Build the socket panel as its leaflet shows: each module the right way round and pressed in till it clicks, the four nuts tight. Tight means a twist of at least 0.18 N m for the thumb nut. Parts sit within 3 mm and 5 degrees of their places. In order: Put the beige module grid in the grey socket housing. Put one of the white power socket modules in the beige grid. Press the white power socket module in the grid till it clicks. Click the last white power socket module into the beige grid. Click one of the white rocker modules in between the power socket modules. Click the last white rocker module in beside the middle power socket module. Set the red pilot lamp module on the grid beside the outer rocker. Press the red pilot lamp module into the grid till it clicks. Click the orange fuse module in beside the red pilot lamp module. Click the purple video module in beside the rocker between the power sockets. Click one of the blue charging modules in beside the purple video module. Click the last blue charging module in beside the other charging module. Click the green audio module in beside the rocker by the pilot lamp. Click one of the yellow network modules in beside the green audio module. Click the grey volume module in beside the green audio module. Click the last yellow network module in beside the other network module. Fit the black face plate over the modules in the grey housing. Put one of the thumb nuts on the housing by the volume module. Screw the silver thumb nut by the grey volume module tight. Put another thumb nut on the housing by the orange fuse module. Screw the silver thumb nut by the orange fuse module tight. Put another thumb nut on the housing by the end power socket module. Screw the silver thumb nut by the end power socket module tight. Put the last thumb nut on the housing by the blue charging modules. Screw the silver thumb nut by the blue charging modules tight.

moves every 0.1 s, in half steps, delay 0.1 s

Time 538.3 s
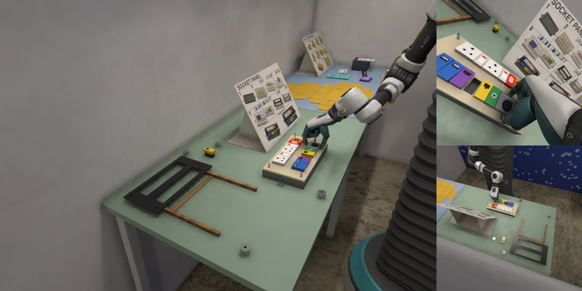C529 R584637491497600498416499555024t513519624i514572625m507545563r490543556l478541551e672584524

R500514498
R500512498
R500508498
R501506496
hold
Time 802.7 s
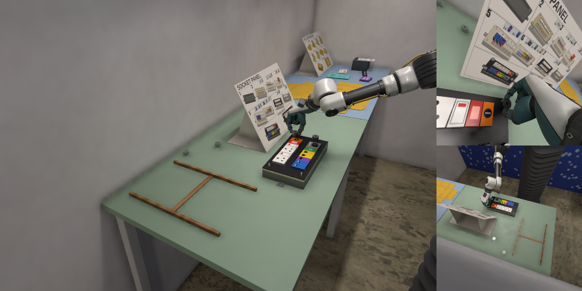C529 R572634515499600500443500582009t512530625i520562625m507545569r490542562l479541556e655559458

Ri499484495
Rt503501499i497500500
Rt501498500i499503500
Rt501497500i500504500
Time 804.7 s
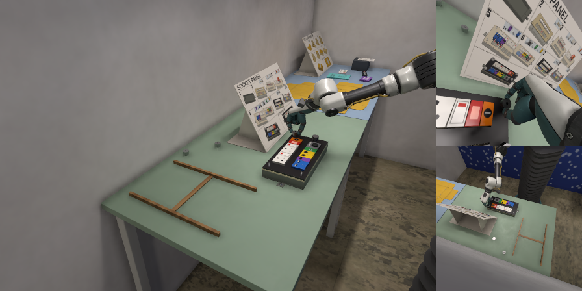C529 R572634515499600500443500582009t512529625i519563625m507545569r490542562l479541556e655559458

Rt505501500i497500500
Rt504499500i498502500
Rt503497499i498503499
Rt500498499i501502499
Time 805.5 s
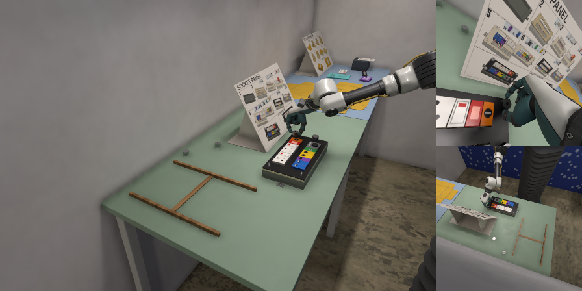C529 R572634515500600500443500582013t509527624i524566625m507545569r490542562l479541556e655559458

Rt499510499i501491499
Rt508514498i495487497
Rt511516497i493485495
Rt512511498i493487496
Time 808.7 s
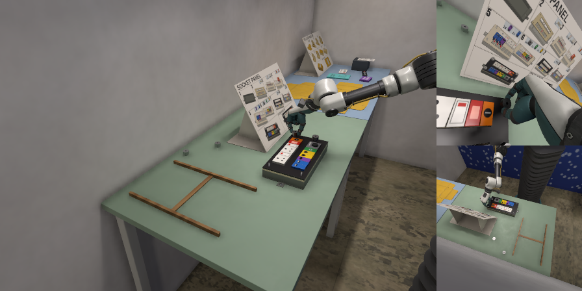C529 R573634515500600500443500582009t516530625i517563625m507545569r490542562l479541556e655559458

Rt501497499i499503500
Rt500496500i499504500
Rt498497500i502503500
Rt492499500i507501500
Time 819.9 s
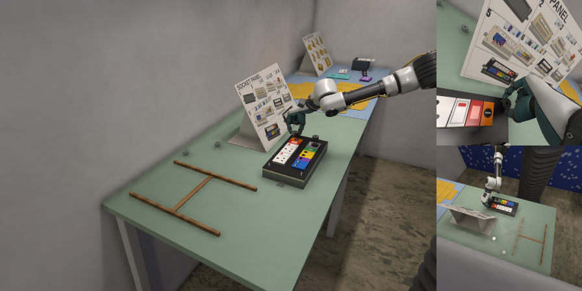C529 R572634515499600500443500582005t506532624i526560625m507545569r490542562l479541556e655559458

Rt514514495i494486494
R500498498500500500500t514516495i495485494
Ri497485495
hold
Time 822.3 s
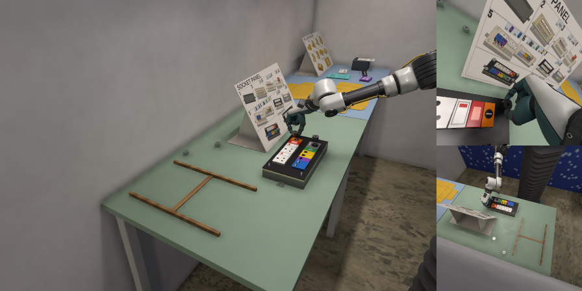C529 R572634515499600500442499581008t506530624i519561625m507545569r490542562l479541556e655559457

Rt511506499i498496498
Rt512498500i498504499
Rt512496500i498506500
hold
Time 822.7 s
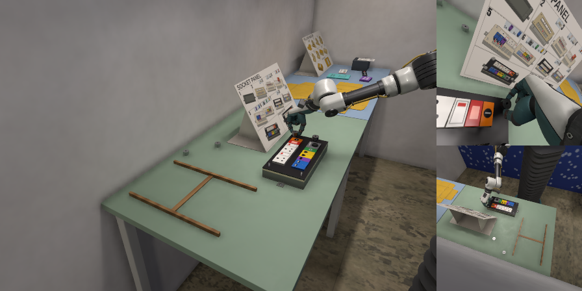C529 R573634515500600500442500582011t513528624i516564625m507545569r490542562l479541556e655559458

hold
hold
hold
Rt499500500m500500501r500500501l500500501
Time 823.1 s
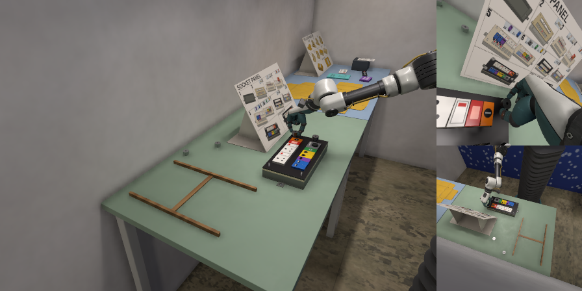C529 R572634515499600500443500582015t518526624i515568625m507545569r490542562l479541556e655559458

Rt497500501m500499504r500499503l500498503
Rr500498504l500498503
Rt497503501i500497501m499499504
Rt499505500l500500501
Rt499506500i500495500
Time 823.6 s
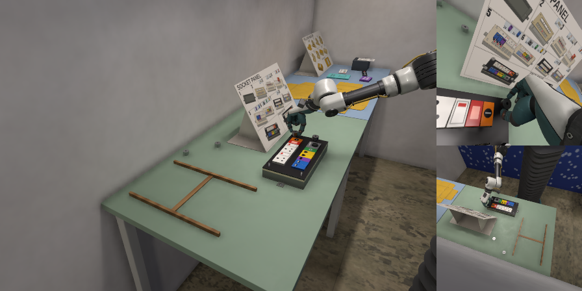C529 R572634515499600500443500582015t516526625i515568625m507543573r490540566l479539559e655559458

Rt500501500i501493500
Ri501495500
Rt501512496i502488496m500500499r500501499l500500499
Rt502525492i503478491m500500497r500500497l500500497
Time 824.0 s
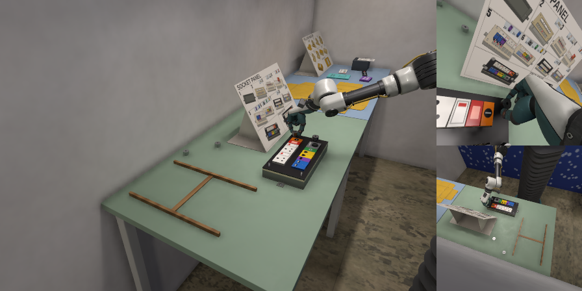C529 R572634515499600500443499582012t515527625i515564627m506543574r490540566l479539559e655559458

Rt502525491i503478491
Rt502523492i504480492m500500497r500500497l501500497
Rt502525491i504478491m500500497r500500497l501501498
Rt502528490i505475489m500500497l501501498
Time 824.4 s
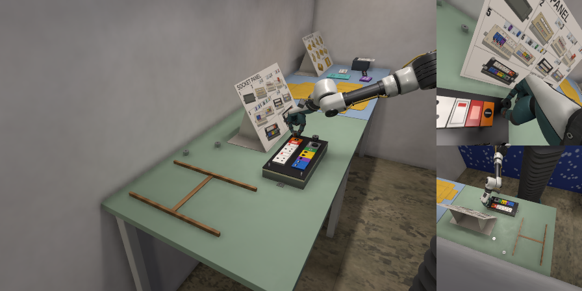C529 R572634515499600500443500582009t516529624i515563625m506543571r490540563l479539556e655559457

Rt502530488i505472487m500500497r500500497l500500498
Rm500500497l500500498
Ri505472488m500500497r500501497l500500498
Rm500500497l500501498
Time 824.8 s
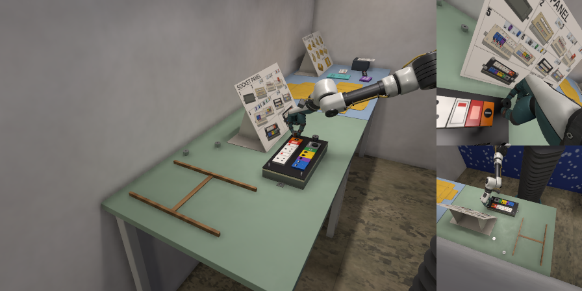C529 R572634515499600500443500582009t516529624i515562625m506544567r490540559l479540553e655559457

hold
R499496496500502500500t501530488m500501498r500501498
R499496496500508500500
R499496496500512500500m500501498r500501499l500501499
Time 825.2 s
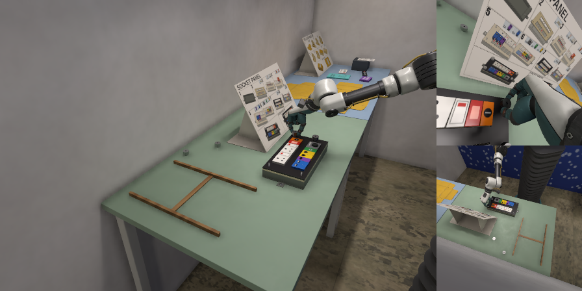C529 R573634515499600500444500583009t517529624i517563626m506544564r490541557l479541552e655559457

R499496496500514500500
R498496498500516500500
R498496498500516500500r500501499
R500496498500514500500
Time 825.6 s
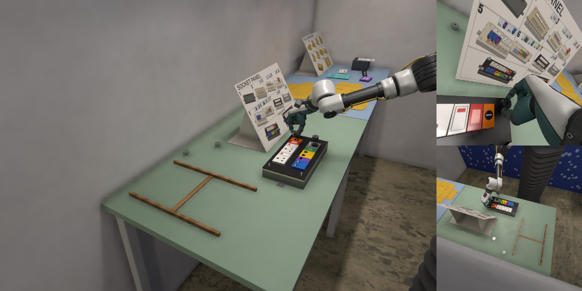C529 R572634515499600500453500588009t514530624i517563626m506545562r490542556l479542551e654561456

R500496498500514500500
R500494498500516500500t505529488
R498494498500516500500
R498494498500516500500
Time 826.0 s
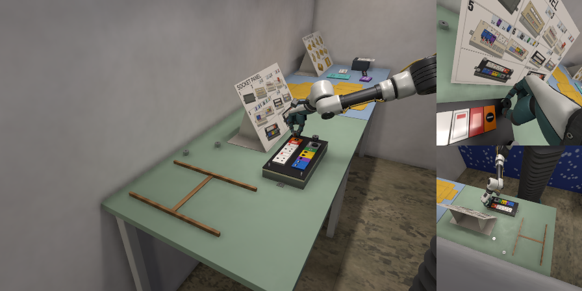C529 R572634515499600500462500592009t513530624i517563626m506545562r490543556l479542551e652562455

R498494498500516500500t507530488
R500494498500514498500
R500494498500514498500t509530488
R500494498500516500500
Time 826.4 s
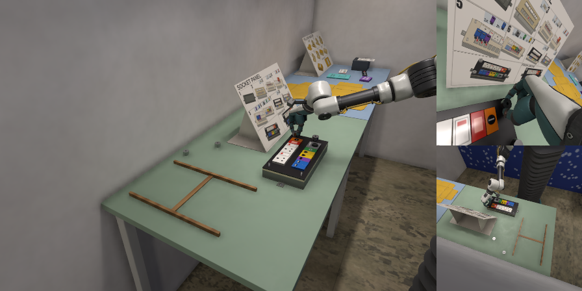C529 R572634515499600500471500596008t512530624i518562626m506545562r490543556l479542551e650564453

R500494498500516500500
R500496498500516500500t511530488
R501496496500516500500
R503496497500516500500
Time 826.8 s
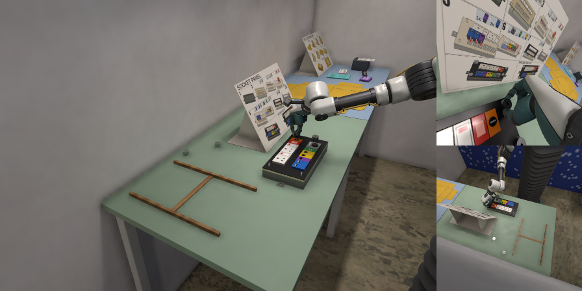C529 R572634515499600500481500598008t511530624i518562625m506545562r490543556l479542551e647565452

R501496496500516500500t513530488
R503496497500514498500
R503496497500510498500t515530488
R502496498500508500500
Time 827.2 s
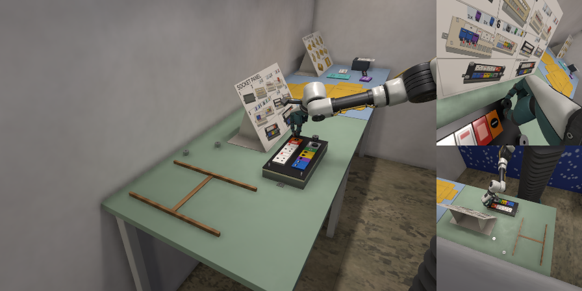C529 R572634515499600500491499600008t510530624i518562626m506545562r490543556l479542551e645567450

R502496498500508500500
Rt517530487
R503496497500506500500
R501496496500506500500
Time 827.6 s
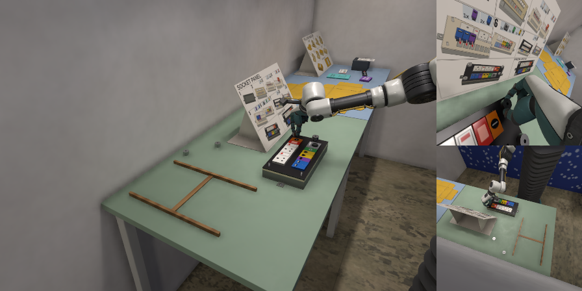C529 R572634515499600501494499600008t511530624i519562626m506545562r490543556l479542551e644567450

R501496496500508500500
R500496498500498500500t517530487
hold
hold
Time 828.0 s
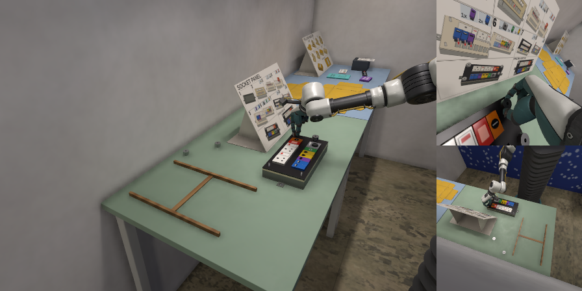C529 R573634515499600501494499600008t512530624i519562626m506545562r490543556l479542551e643567449

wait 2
Rt510517495i500483494
Rt501502500i500498500
Rt500498500i500502500
Rt501496500i501504500
Rt502492500i500509500m500499502r500499502l500499501
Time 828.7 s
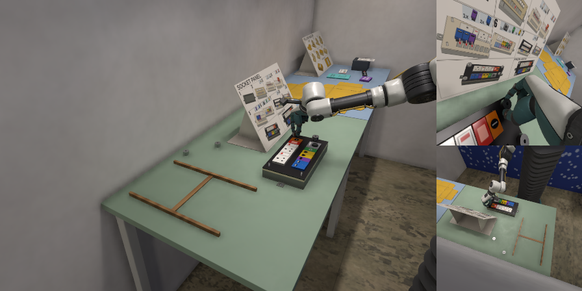C529 R573634515499600501494499600011t511528624i519564626m506545562r490543556l479542551e644567450

Rt503490500i498511500m500499506r500499504l500499504
Rt502494500i497507499m500500507l500498506
Rt502499500i497502499m500500506r500499506
Rm500500506l500500502
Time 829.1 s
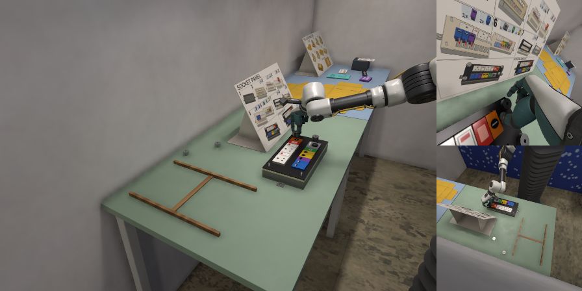C529 R573634515499600501494499600025t514519624i517574625m506544569r490542560l478540555e644567450

R500492498r500499505l500500502
R501490496m500500503r500499503
R503484497r500500502l500500502
R503480497m500500501r500500501l501499502
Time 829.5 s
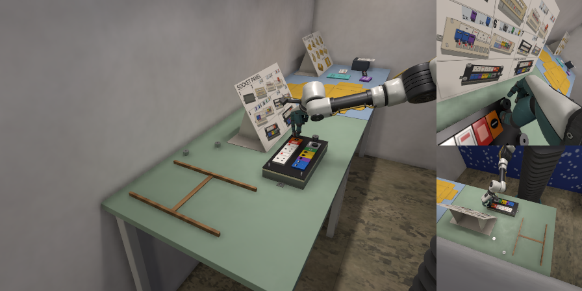C529 R572634515499600500494499600023t515521624i515573625m506544574r490540565l478540558e644567450

R502470498
R500464498
R500460498
R500468498
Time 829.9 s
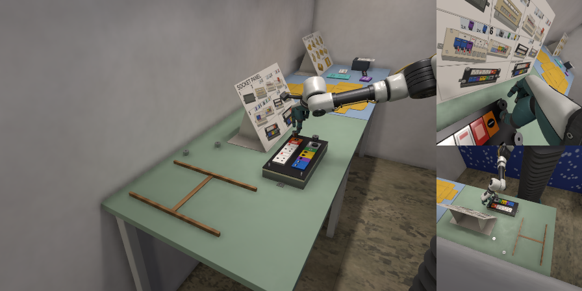C529 R573628515499600501494499600023t515521624i515573625m506544574r490540566l479539560e646564453

R500480498
hold
hold
hold
R507496487500504500500
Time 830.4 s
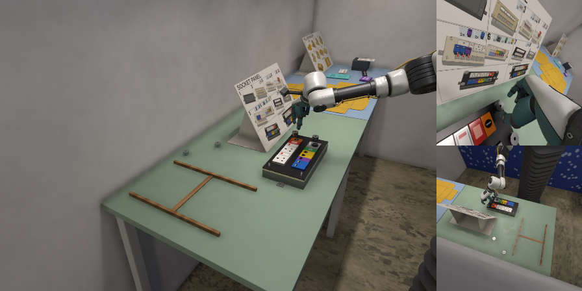C529 R573625515499600501494499600023t515521624i515573625m506544574r490540566l479539560e648562455

R514494474500510500500
R524492458500516500500
R530492449500518500500
R535492442498520500500
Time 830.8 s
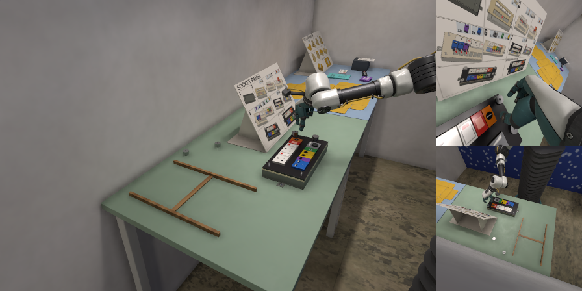C529 R576625509499600501502499600023t515521624i515573625m506544574r490540566l479539560e651562456

R536490438498522500500
R534492440498522498500
R531494443498520498500
R525496452498518498500
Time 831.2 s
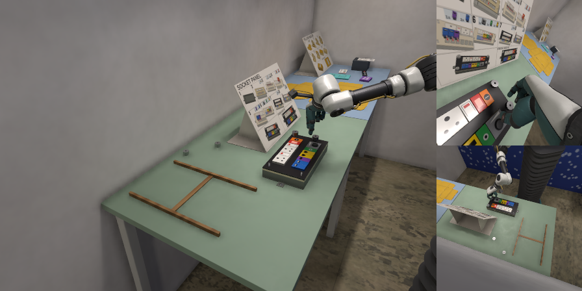C529 R582624498499600500516500599023t515521624i515573625m506544574r490540566l479539560e657560457

R521494460500514500500
R518494467500512500500
R517494471500510500500
R508496481
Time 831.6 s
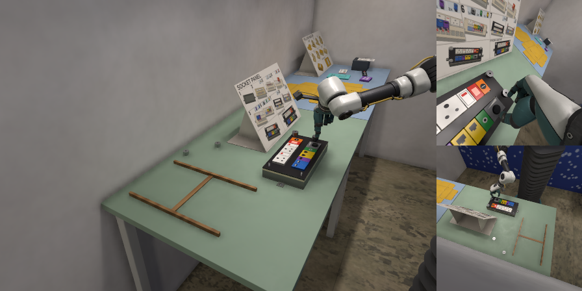C529 R587623491499600500525500597023t515521624i515573625m506544574r490540566l479539560e660561456

R504498491
hold
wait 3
R498498498
hold
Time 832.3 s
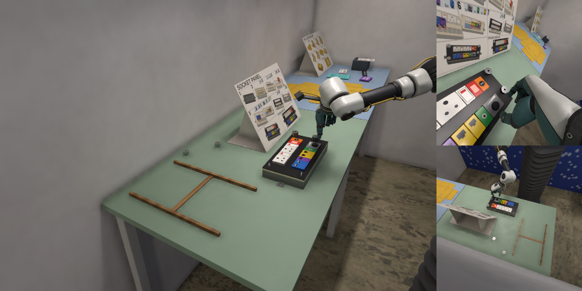C529 R588623489499600500527500596023t515521624i515573625m506544574r490540566l479539560e661561456

hold
hold
B500499502
B500495510
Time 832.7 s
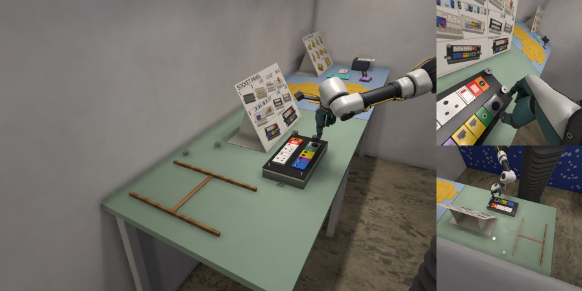C529 R587624489499600500527500596023t515521624i515573625m506544574r490540566l479539560e661561456

B500489521
B500484532
B500479541
B500473551
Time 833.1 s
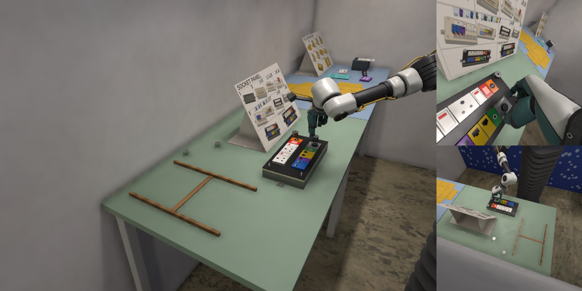C529 R578624489499600500520500598023t515521624i515573625m506544574r490540566l479539560e655561459

B500468560
B501465568
B501463574
B502460579
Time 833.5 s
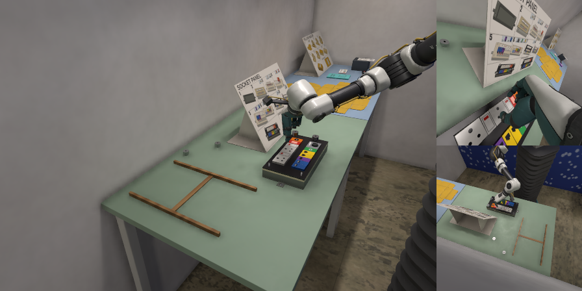C529 R553624485499600500503500600023t515521624i515573625m506544574r490540566l479539560e635561469

B502458583
R498500498500500498500 B502458582
B501457584
B501457582
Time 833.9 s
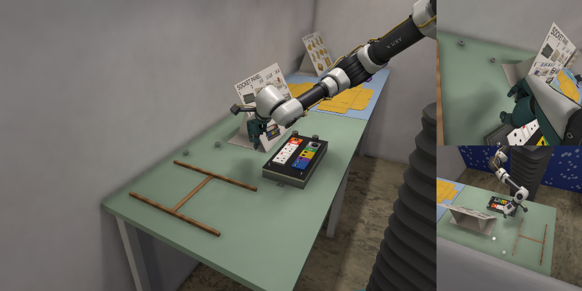C529 R521624473500600500479500598023t515521624i515573625m506544574r490540566l479539560e605562477

B501459579
B502462574
B501466567
B501470560
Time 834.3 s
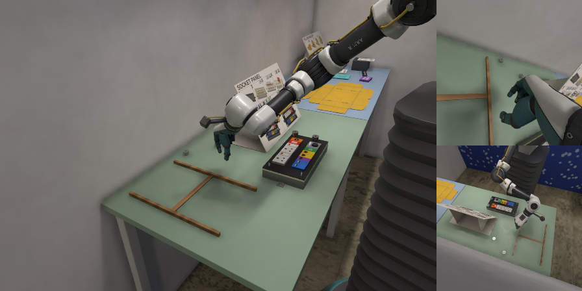C529 R494624456500600500458500591023t515521624i515573625m506544574r490540566l479539560e575562477

B500474551
B500478542
B500484531
R500496500 B500490520
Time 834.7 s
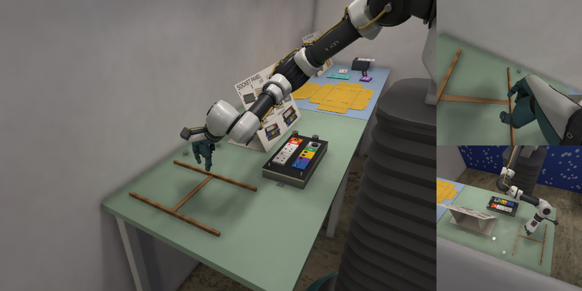C529 R479624441500600500446500584023t515521624i515573625m506544574r490540566l479539560e555562474

B500496509
hold
hold
hold
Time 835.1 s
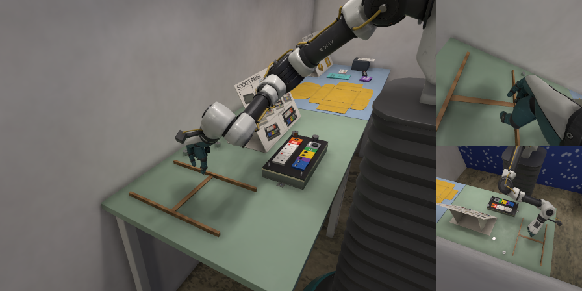C529 R477623438500600500443500582023t515521624i515573625m506544574r490540566l479539560e550562472

hold
hold
hold
hold
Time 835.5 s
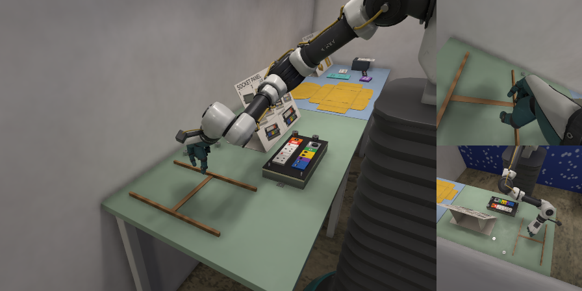C529 R477624438500600500444500583023t515521624i515573625m506544574r490540566l479539560e550562472

hold
R497498512502502500500
R492502527503504503500
R484506544503508503500
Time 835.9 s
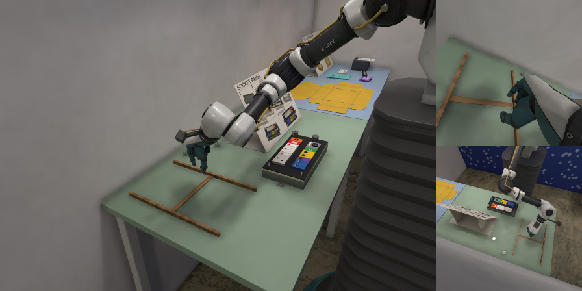C529 R476624440500600501444499583023t515521624i515573625m506544574r490540566l479539560e550561473

R482508553505510503500
R478508565505512505500
R475510574505514507500
R474510582505516507500
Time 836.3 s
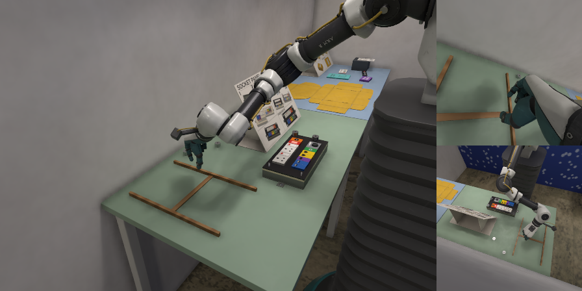C529 R472626451497600504450495587023t515521624i515573625m506544574r490540566l479539560e548557476

R473508584502518509500
R475506587502518509500
R477504587500518510500
R478504589497518512500
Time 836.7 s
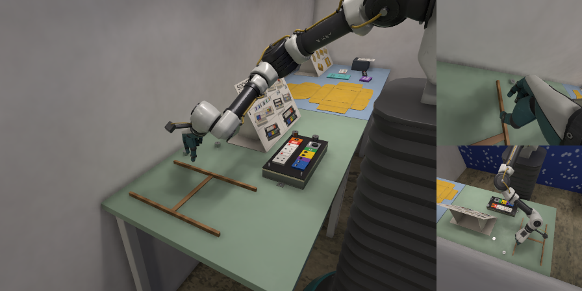C529 R467628468493600506461492592023t515521624i515573625m506544574r490540566l479539560e546551479

R478502589497520514500
R479502584495520513500
R481504576493518513500
R486506571493516515500
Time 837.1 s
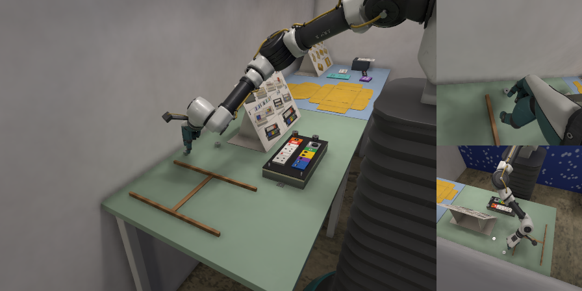C529 R462630485485599504474492596023t515521624i515573625m506544574r490540566l479539560e545546482

R490506563491516514500
R494508556491514512500
R497512549491512512500
R502518535492508508500
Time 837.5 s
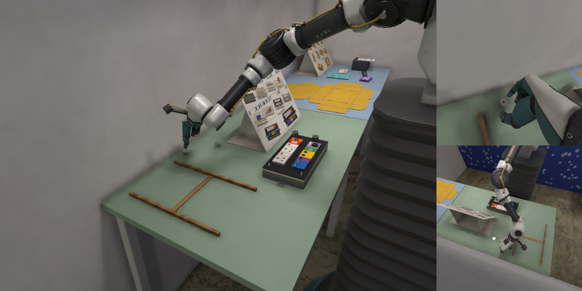C529 R459632497477597500484496599023t515521624i515573625m506544574r490540566l479539560e545545483

R503518525494506507500
R502514511
R503510503500502502500
R503502497
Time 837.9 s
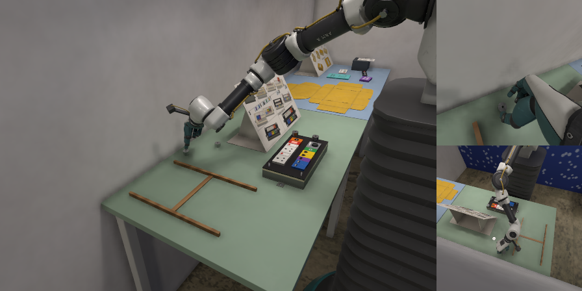C529 R459637502473596497488499599023t515521624i515573625m506544574r490540566l479539560e547549482

hold
hold
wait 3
R503492497
hold
